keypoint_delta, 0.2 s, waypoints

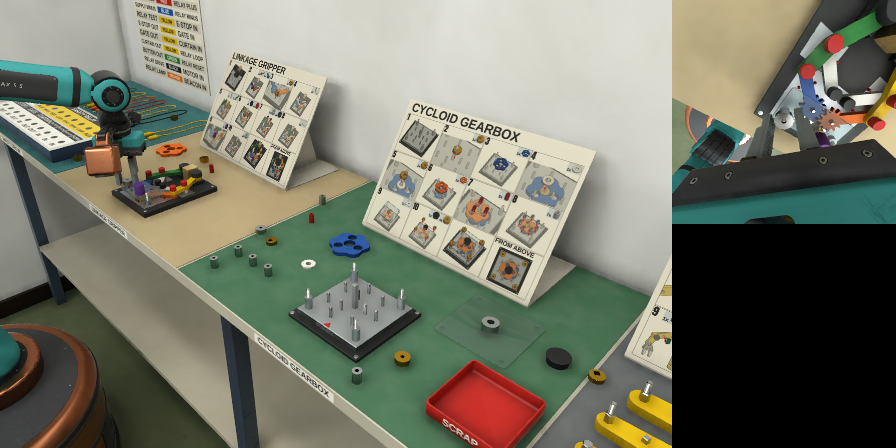R -523 602 1265, 0 100 0, 100 0 2, 28. Base. Camera 1498, 0 50 87, 100 0 0

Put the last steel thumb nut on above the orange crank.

R500487502500500498500500497 B500500500
